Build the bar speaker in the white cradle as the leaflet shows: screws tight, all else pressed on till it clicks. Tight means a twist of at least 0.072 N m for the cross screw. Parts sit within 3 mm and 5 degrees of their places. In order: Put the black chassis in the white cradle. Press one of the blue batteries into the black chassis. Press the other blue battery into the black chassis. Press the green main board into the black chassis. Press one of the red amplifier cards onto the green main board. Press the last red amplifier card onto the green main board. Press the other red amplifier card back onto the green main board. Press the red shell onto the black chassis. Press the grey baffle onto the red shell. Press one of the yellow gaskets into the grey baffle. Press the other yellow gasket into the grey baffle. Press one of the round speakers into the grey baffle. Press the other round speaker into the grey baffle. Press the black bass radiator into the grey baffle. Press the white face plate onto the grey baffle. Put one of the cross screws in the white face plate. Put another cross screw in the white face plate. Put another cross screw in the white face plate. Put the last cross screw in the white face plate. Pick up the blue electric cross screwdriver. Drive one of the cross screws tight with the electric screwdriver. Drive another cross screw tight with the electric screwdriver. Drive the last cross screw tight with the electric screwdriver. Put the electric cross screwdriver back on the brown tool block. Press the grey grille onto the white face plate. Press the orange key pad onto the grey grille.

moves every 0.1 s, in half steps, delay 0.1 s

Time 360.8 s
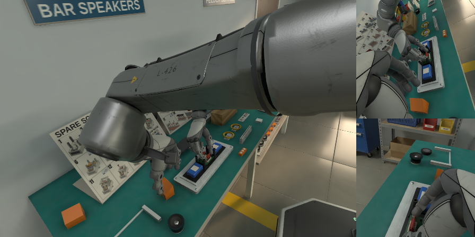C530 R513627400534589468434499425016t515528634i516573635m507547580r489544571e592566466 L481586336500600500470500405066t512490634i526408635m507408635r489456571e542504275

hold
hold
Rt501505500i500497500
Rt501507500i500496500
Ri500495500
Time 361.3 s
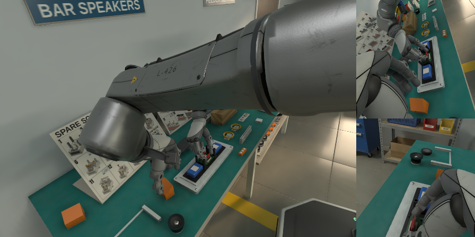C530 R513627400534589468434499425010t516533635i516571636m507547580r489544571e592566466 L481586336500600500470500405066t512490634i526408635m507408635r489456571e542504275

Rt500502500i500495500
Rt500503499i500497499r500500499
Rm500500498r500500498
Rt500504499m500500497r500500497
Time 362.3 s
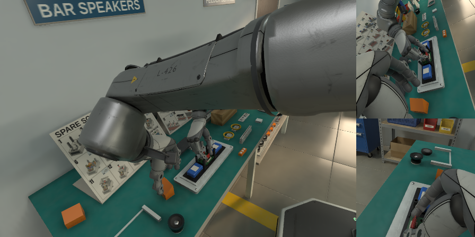C530 R513627400534589468434499425009t516533635i516570635m507547577r489544568e592566466 L481586336500600500470500405066t512490634i526408635m507408635r489456571e542504275

hold
hold
R504496501
hold
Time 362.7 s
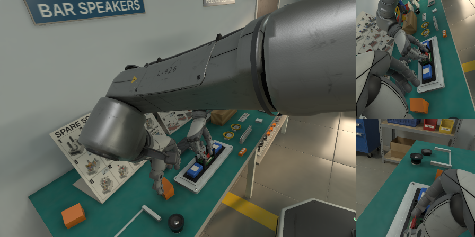C530 R513626400534589468434499425009t516533635i516570635m507547577r489544568e592566466 L481586336500600500470500405066t512490634i526408635m507408635r489456571e542504275

hold
Rt500505498i501496499m500500499r500500499
R503500503t500509497i501493498m500500497r500501497
R504502501t500509498i501492498m500500497r500500497
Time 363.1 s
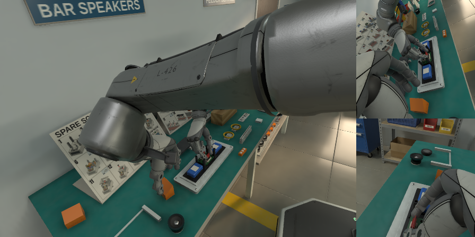C530 R513627400534589468434499425007t516535634i517569635m507547575r489544566e592566466 L481586335500600500470500405066t512490634i526408635m507408635r489456571e542504275

Rt500507499i501494499m500500497r500500497
R503500500t500502500m500500497r500501497
R503500500t499501500i500499500m500500497
R504500501t499497501i499503501m500500507r500499508
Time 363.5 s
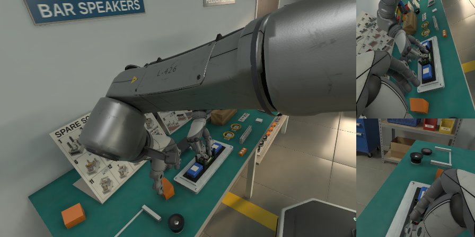C530 R513627400534589468434499425000t517540633i518563634m507547572r489545563e592566466 L481586336500600500470500405066t512490634i526408635m507408635r489456571e542504275

R504502501t500500502i499500502
Rt500501501
R503500500t500504500i500496500
Rt501505500i501494500m500500501
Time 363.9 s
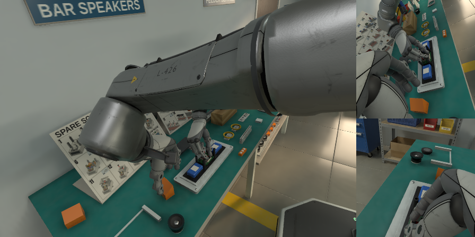C530 R513628400534589468434499425000t517541634i517563636m507547580r489543572e592566466 L481586336500600500470500405066t512490634i526408635m507408635r489456571e542504275

Ri501494500
Rt500502499i501496499r500500499
Rt500506497i501493496m500500497r500500497
Rt501507497i501492496
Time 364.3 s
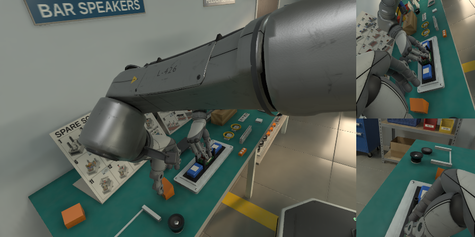C530 R513628400534589468434499425000t517541635i517561636m507547580r489543571e592566466 L481586336500600500470500405066t512490634i526408635m507408635r489456571e542504275

R504492501t501507497i501493497m500500496r500500497
R504488501t501506498i501494498m500500497r500500497
R503486500m500500497r500500497
R503486500500500503500i501495499m500500497r500500497e494488500
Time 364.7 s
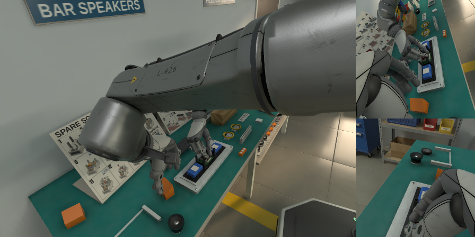C530 R513626400534589468434499425000t517540634i517561635m507547575r490543566e592566467 L481586336500600500470500405066t512490634i526408635m507408635r489456571e542504275

R502490501502500504500t501505499m500500497r500501498
R503492503
R504494501503500503500t500504499i500496499
R503494500505500504500i500497499m500500501
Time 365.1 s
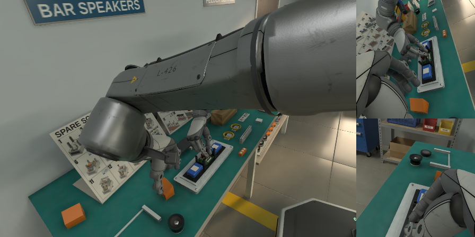C530 R513625400532590470434498425000t517540635i518561636m507547572r489544564e592564468 L481586336500600500470500405066t512490634i526408635m507408635r489456571e542504275

R503494500503500505500t500502499i500498499m500500502r500500502
R503494500502500504500t500500499i500500499m500499504r500499505
R503494503503500503500t500498500i500501500m500498505r500499506
R503494503505500504500i500502500m500499504
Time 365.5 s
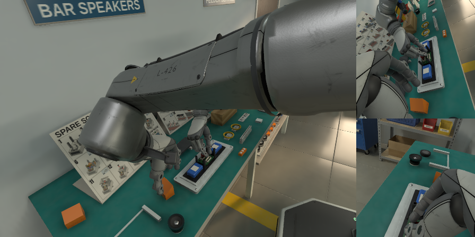C530 R513624400529591472434498425000t517540634i517562635m507546577r490543569e592564470 L481586336500600500470500405066t512490634i526408635m507408635r489456571e542504275

R502494501503500505500t500497500i500503500r500500502
R503494500502500504500m500501502
R503494500502500504500i499502500
R503494500505500504500t499498500i499502500
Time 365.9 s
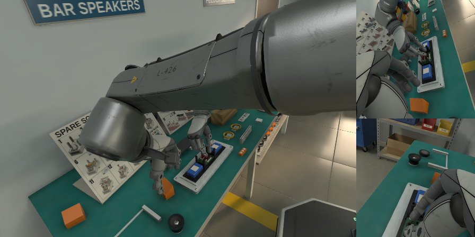C530 R513624400526593474434498425002t516537634i517564635m507546580r490543571e593563471 L481586336500600500470500405066t512490634i526408635m507408635r489456571e542504275

R503496500505500504500
R504496501502500504500t500498500i500502500
R503496503502500504500t500498500
R503494503503500503500t500498500i500502500
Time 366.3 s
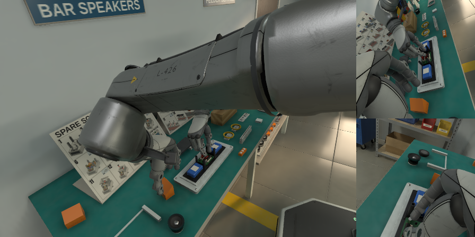C530 R512623401523594477434498425006t516534634i517566635m507547580r490543571e593563472 L481586336500600500470500405066t512490634i526408635m507408635r489456571e542504275

R502494501505500504500
R503494500503500505500t500498500i500502500
R503494500502500504500
R504496501503500503500t499498500i499503500
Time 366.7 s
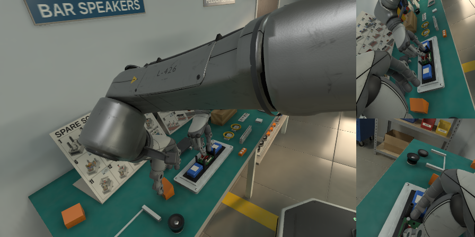C530 R512623401521595478434498425009t516533634i517568635m507547580r490543571e593562473 L481586335500600500470500405066t512490634i526408635m507408635r489456571e542504275

R503496500505500504500i499502500
R502494501503500505500t500498500i500502500
R502494501502500504500
R502494501502500504500t500498500i500502500
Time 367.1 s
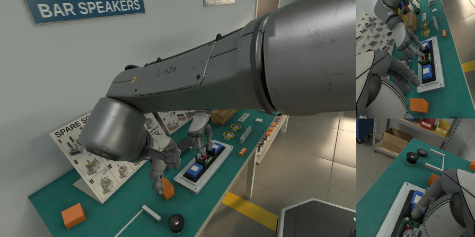C530 R512622401518596481434498425012t515531634i517570635m507547580r490543571e593561474 L481586336500600500470500405066t512490634i526408635m507408635r489456571e542504275

R503494500505500504500
R504496501505500504500
hold
hold
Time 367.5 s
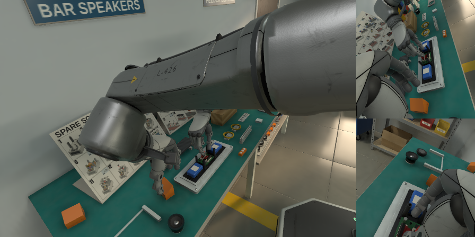C530 R512622401516597483434498425014t515529634i517572635m507547580r490543571e594561475 L481586335500600500470500405066t512490634i526408635m507408635r489456571e542504275

R503496500
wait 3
R503500500495500496500
R503500500492500491500
R502502501492500491500
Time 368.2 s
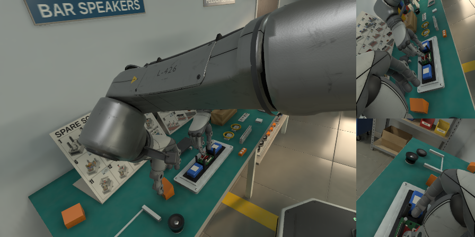C530 R512622401518596481434498425014t515529634i517572635m507547580r490543571e593561474 L481586336500600500470500405066t512490634i526408635m507408635r489456571e542504275

R503500500492500491500
R503500500491500489500
R504500501491500489500t500501500
R504500501492500491500t500504499i500497499m500500499r500500499
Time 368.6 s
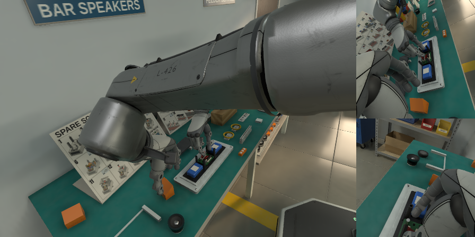C530 R512622401527593474434498425013t515529634i517572635m507547580r490543571e592562471 L481586335500600500470500405066t512490634i526408635m507408635r489456571e542504275

R503500500492498491500t500501500i499500500m499501500r500500501
R504502498494498489500t500503500i500498500r500500499
R503502500494500489500t500499501i500501501m500500501r500500501
R503502500491500489500t500501500i500498500r499500500
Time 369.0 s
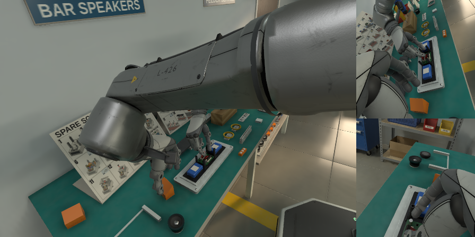C530 R513623400533590470435499424011t516532634i516570635m506547580r490543571e591563467 L481586336500600500470500405066t512490634i526408635m507408635r489456571e542504275

R504500501491500489500t500498500i499500500r500500501
R504500501492500491500
R504500501492500491500t500499500
R504502501494500489500
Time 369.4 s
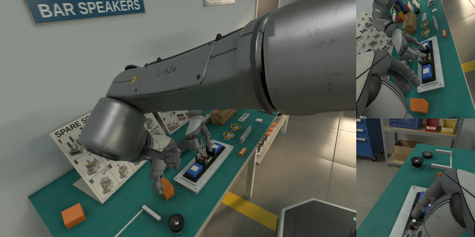C530 R513623400540584465434499425012t515530634i516570635m507547580r489543572e590564462 L481586336500600500470500405066t512490634i526408635m507408635r489456571e542504275

R504502498492500491500
R504502498495500493500
R506504500
R507506501498500499500
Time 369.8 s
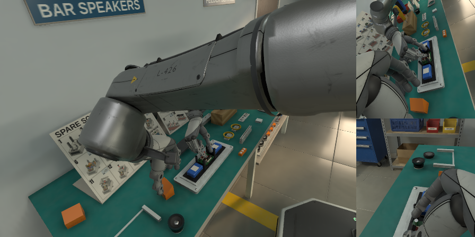C530 R513624399545580461435500424012t515531634i516570635m507547580r489543572e588563458 L481586335500600500470500405066t512490634i526408635m507408635r489456571e542504275

R506508500
R506508500
R507506498
R506504500502500501500
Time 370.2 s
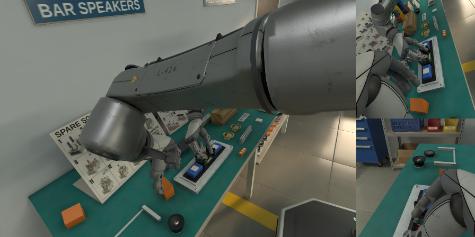C530 R514627399546580460435500424012t515531634i516570635m507547580r489543572e588564456 L481586335500600500470500405066t512490634i526408635m507408635r489456571e542504275

hold
hold
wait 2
R507496501
hold
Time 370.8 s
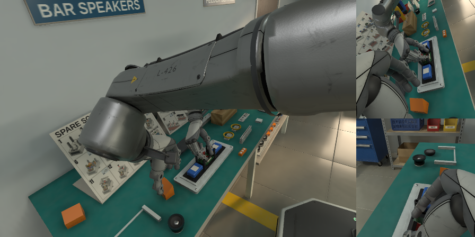C530 R513627399546580461435500424012t515530634i516570635m507547580r490543572e588565457 L481586336500600500470500405066t512490634i526408635m507408635r489456571e542504275

hold
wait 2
R504498501499500502500
R504500501
R504502501497500503500
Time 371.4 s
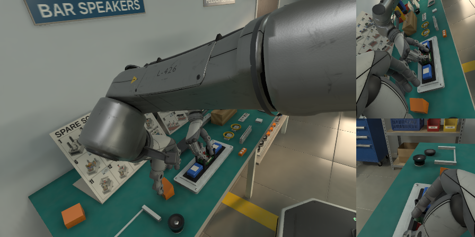C530 R514627399545580460435500424012t515530634i516570635m507547580r489543572e589565457 L481586336500600500470500405066t512490634i526408635m507408635r489456571e542504275

R506500500
R507500501499500502500
R504502501497500500500
R504502501
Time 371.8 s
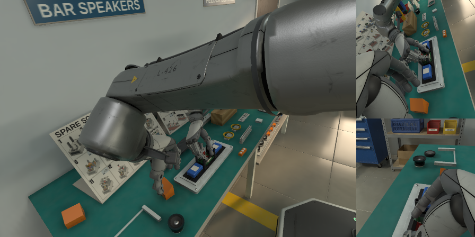C530 R514628399544580459435498424012t515530634i516571635m507547580r489543572e589566457 L481586336500600500470500405066t512490634i526408635m507408635r489456571e542504275

R504504501499500502500
Rm499501500
Ri500501500
hold
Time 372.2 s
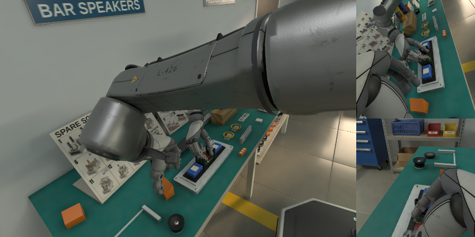C530 R514628399543580458435496424012t515531634i517570635m506547580r490543572e589566456 L481586336500600500470500405066t512490634i526408635m507408635r489456571e541504275

hold
Ri499501501
Ri499502501
R507494501
R507486501m501500501
R504484501502500501500e498490509
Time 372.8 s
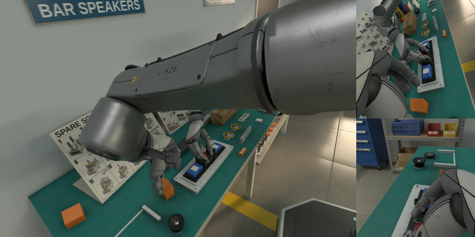C530 R514627399544580458435496424013t515531634i516571636m506547580r490543572e589566458 L481586335501600500470500405066t512490634i526408635m507408635r489456571e542504275

R504484501502500504500i500499500e496488510
R504488501505500507500
R506490500506500505500
R504494501506500505500
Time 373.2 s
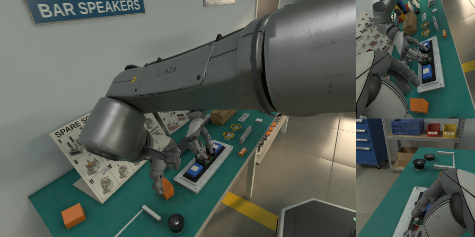C530 R514625399541582461435496424012t515531634i516571636m507547581r489543572e590565462 L481586336500600500470500405066t512490634i526408635m507408635r489456571e542504275

R503494500505500507500
R503494500505500507500
R504492501506500505500
R504492501506500505500
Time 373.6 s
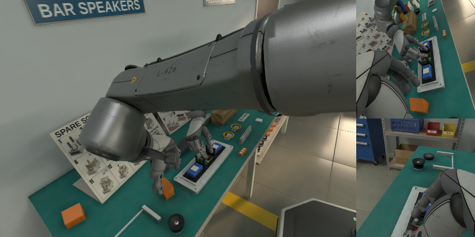C530 R513625400538585464435497424012t515531634i516570636m507547581r490543572e591564465 L481586336501600500470500405066t512490634i526408635m507408635r489456571e542504275

R504492501505500507500
R504494501506500508500
R503494500506500508500
R502494501506500505500
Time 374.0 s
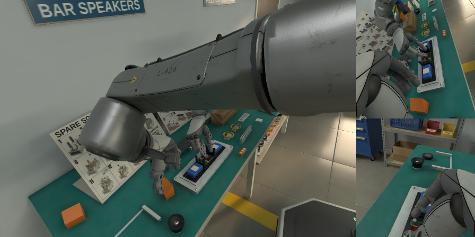C530 R513624400533589468435497424012t515531634i516570636m507547581r490543572e592563468 L481586336501600500470500405066t512490634i526408635m507408635r489456571e542504275

R503494500506500505500
R504494501505500507500
R504492501505500507500
R503494503506500505500
